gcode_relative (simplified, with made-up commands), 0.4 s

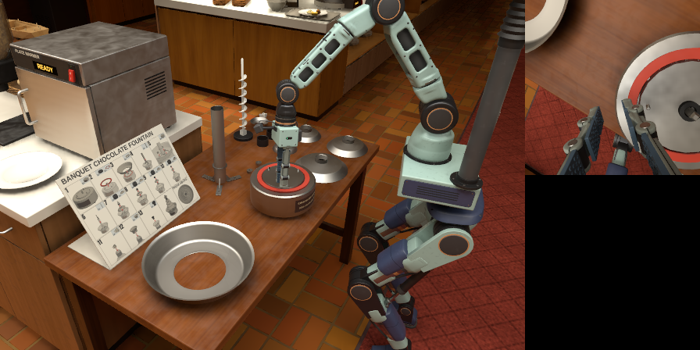R 457 207 166, -3 17 -98, 53 -83 -16, 30. Base. Camera 151 1313 923, 27 -80 -54, -95 -33 1

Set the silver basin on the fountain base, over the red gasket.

G91 G1 X30.2 Y37.4 Z-15.2 A7.1 B3.7 C-13.4 S30.4
